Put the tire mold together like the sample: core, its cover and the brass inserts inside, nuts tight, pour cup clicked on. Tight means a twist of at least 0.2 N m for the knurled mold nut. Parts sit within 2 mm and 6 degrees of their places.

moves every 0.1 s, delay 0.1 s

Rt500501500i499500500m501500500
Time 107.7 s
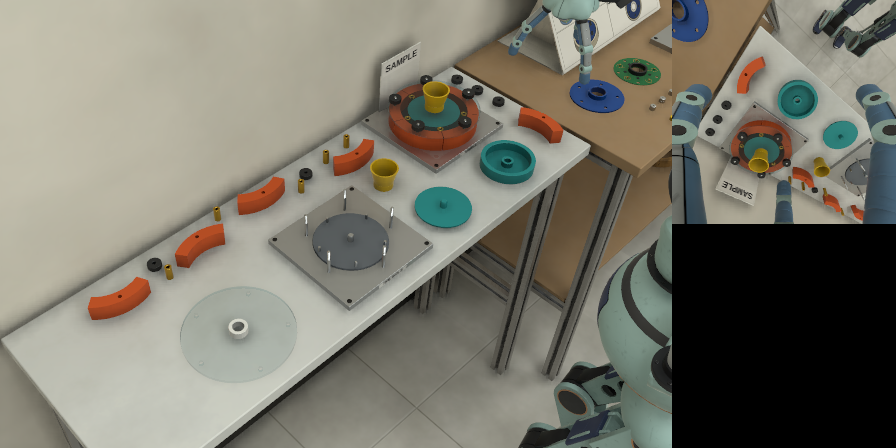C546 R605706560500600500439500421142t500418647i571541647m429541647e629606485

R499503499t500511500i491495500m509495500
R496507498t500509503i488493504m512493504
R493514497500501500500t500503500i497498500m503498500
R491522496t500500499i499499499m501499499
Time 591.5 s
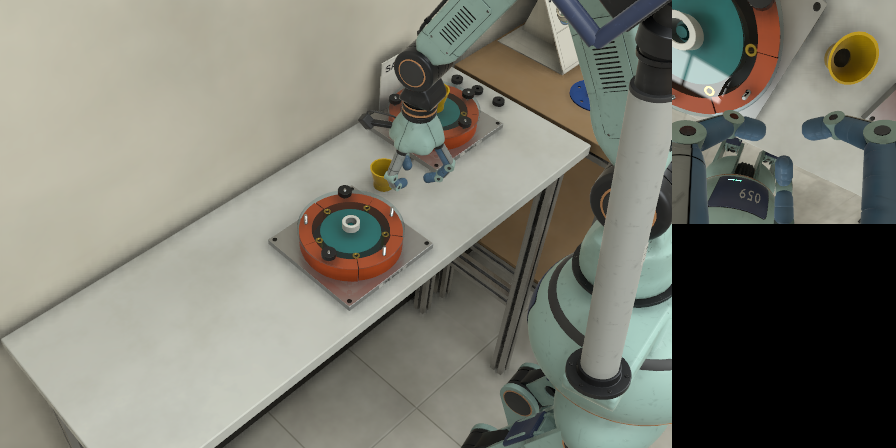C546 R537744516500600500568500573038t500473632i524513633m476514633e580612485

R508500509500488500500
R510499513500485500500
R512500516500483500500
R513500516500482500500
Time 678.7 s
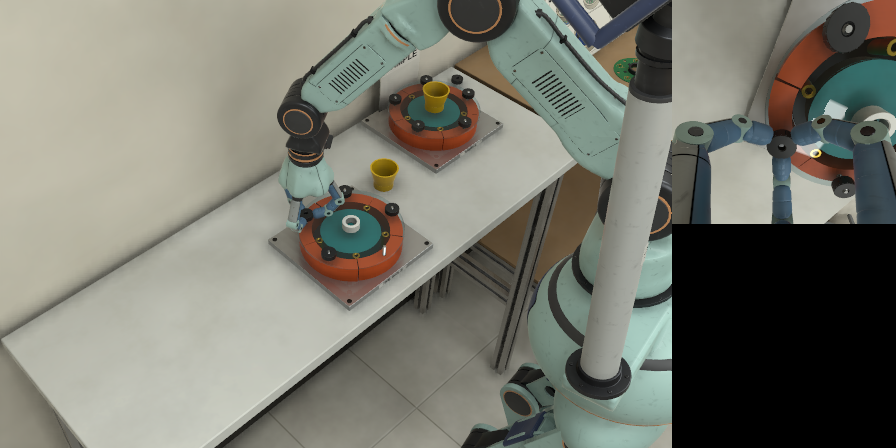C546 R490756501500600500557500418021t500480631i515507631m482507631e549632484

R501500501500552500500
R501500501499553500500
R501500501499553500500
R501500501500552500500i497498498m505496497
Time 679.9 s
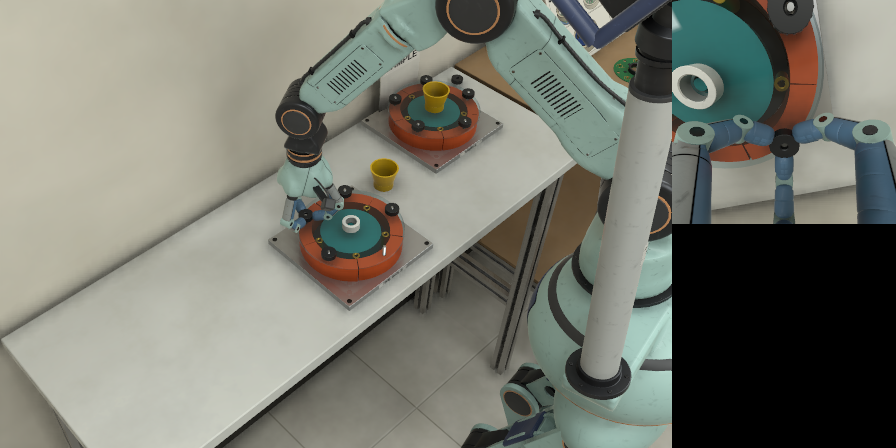C546 R489756502500600500401500515021t500481631i517507631m485509632e549632484

R502501501500552500500
R502501501500552500500
R502501500499552500500
R502501500499552500500i494499497
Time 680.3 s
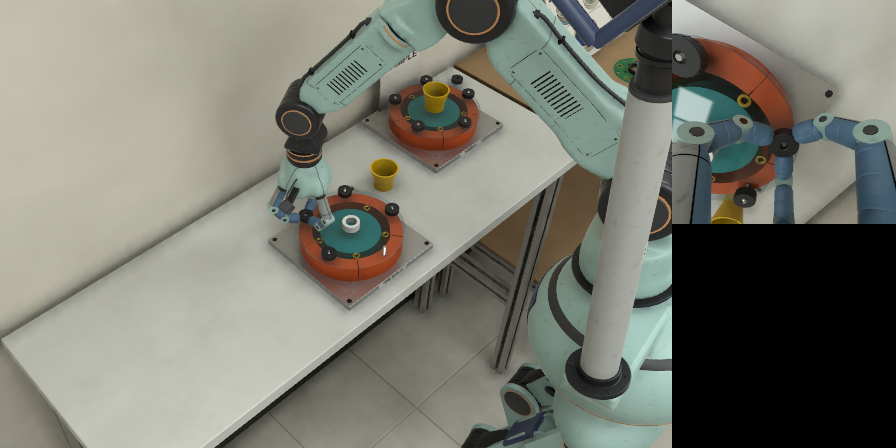C546 R489756502500600501441499581021t500481631i518507631m485509631e549632484

R502501500500553500500i494499498
R502500500500552500500
R501500500500553500500
R501501500500553500500
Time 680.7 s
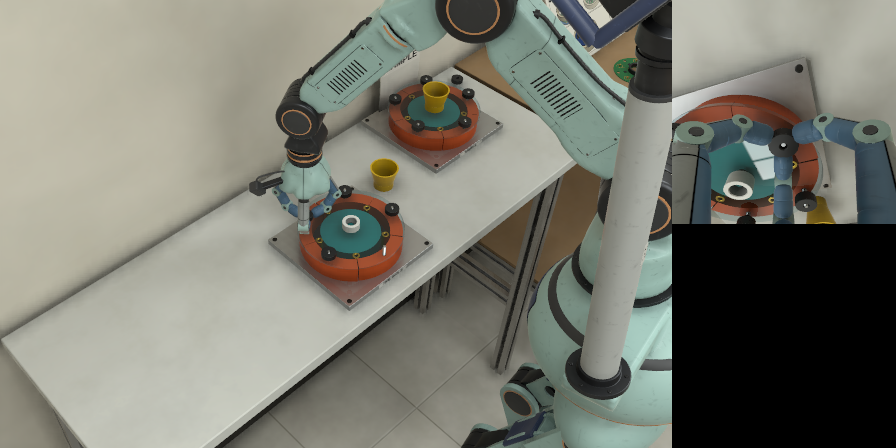C546 R489756502500600500515500599021t500481631i517507631m484508631e549632484

R501501500500553500500
R501501500500553500500
R501501500500553500500
R501500500500548500500
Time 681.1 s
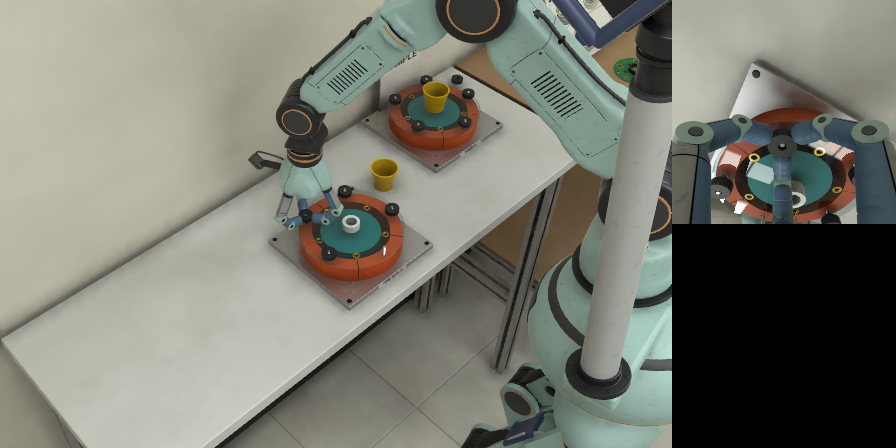C546 R489756502500600500580500559021t500480631i516507631m484507631e549632484

R501500500500537500500
R501501500500525500500
R501501500500513500500
hold
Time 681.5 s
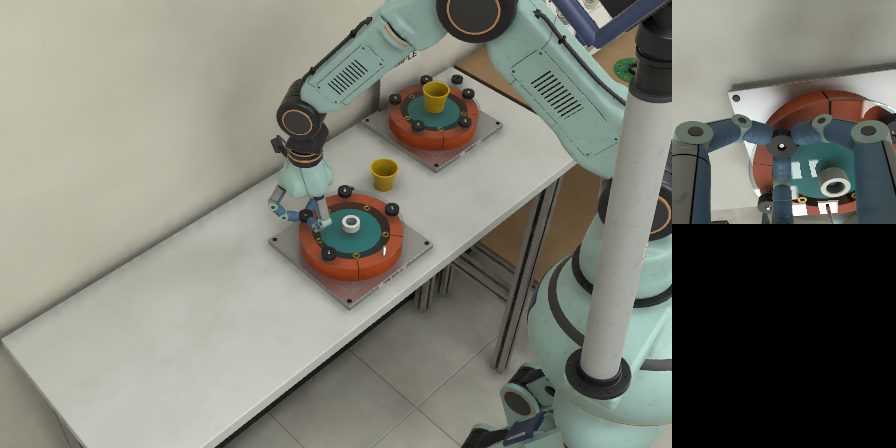C546 R490756502500600500600500506021t500480631i516507631m483507631e549632484

hold
Rt500503499i497500498m503497498
Rt500501499i499500499m501499499
Rt500499500i501500500m499500500
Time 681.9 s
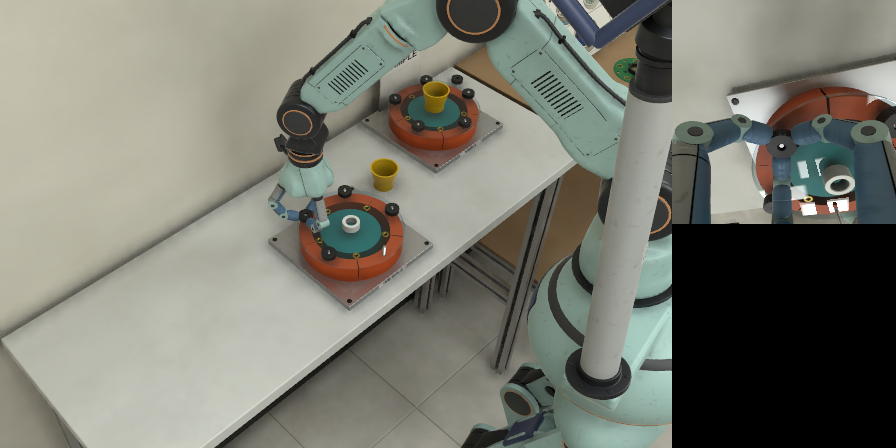C546 R490756502500600500600500502021t500480631i516507631m483507631e549632484

Rt500497500i502501500m498502500
Rt500496500i504502500m496502500
Rm497502500
hold
Rt500500501i502503501m498502501
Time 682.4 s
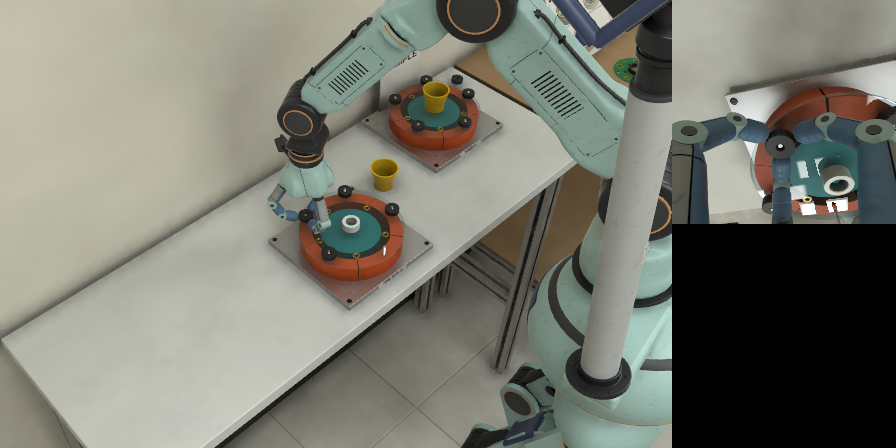C546 R490756502500600500600500503029t500476631i519508631m480509631e549632484

R499499500500499500500t500500501m499503501
R500499500500491500500i502503502
R500500500500480500500
R500500500500466500500
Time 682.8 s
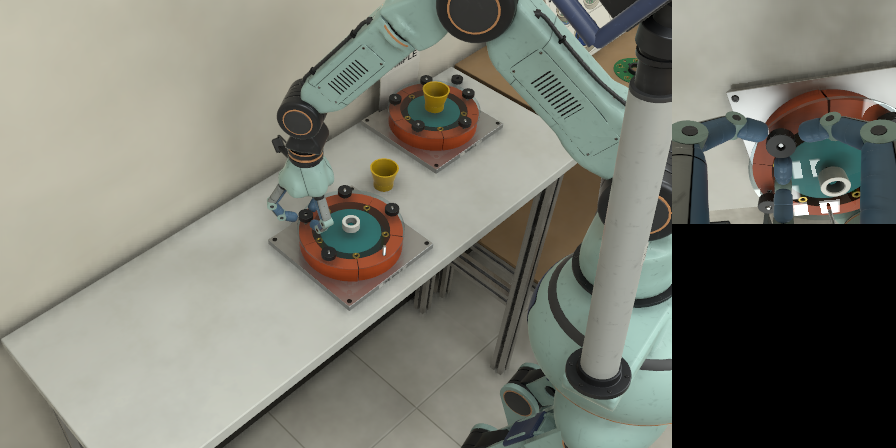C546 R490756502500600500599500512033t500475632i521512632m479512632e549632484

R500500500500454500500
R500500500500449500500t500499501
R500500500500448500500
R500500500500448500500
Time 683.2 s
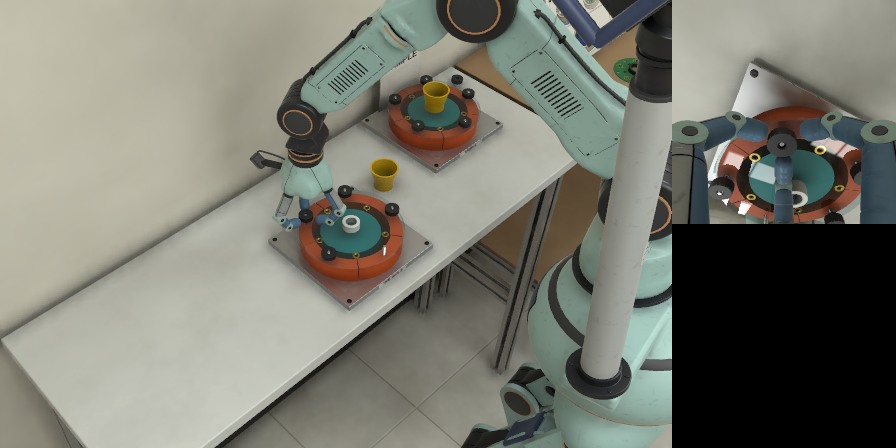C546 R490756502500600500569500572034t500475633i522512633m479512632e549632484

R500500500500447500500
R500500500500447500500
R500500500500448500500
R500500500500447500500
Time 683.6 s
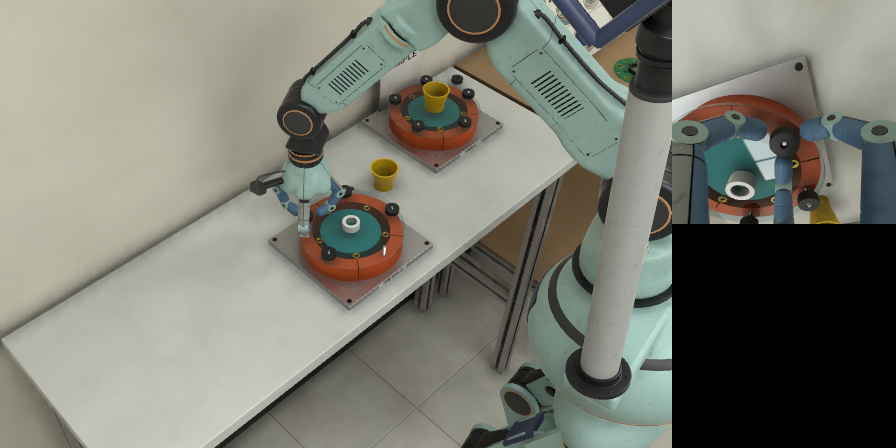C546 R490756502500600500497500600034t500474633i522512633m479512632e549632484

R500500499500447500500
R499500499500447500500
R499500500500448500500
R499500501500448500500
